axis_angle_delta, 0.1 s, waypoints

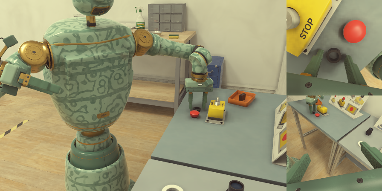R 451 -266 1099, 24 85 -47, 94 -7 35, 110. L 398 339 874, 0 0 -100, -52 -86 0, 47. Base. Camera 1137 -410 1345, -78 50 -38, 54 84 -2

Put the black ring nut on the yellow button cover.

right position: 0.0 0.0 0.0
left position: 0.0 0.1 -1.0; rotation: -0.62 -0.78 -0.04 0.7
